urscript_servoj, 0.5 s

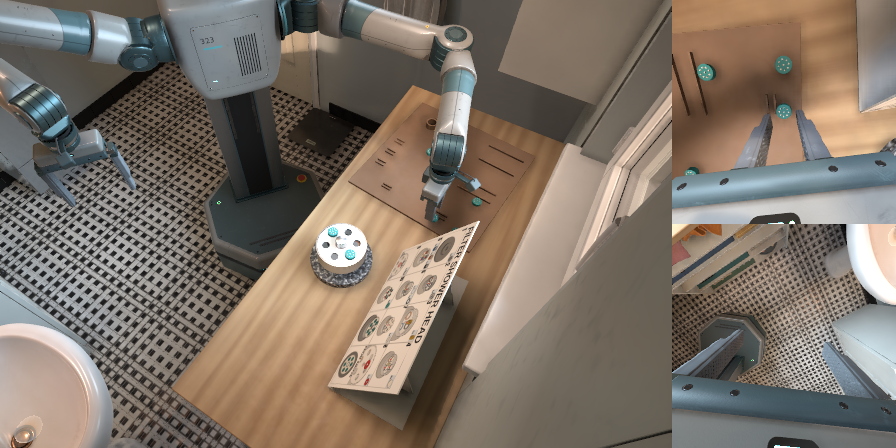R joints -16 125 19 122 -61 72 -142, 447 -404 251, 0 0 -100, 0 -100 0, 128. L joints 87 50 -92 84 -94 88 -109, 662 401 53, -2 6 -100, 60 -80 -6, 39. Torso joints 685. Base. Camera 1245 -96 1088, -52 18 -84, 35 94 -1
servoj([-0.2773, 2.1819, 0.3278, 2.1336, -1.0631, 1.2652, -2.4709]) # right
rq_move(0) # right
servoj([1.5156, 0.8780, -1.6086, 1.4740, -1.6344, 1.5367, -1.8950]) # left
rq_move(177) # left
set_torso([0.685])
set_base([0.000, 0.000, 0.0000])

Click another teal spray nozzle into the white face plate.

servoj([1.4859, 0.8970, -1.5872, 1.4353, -1.6126, 1.4795, -1.9462]) # left
set_base([0.000, 0.000, -0.0005])
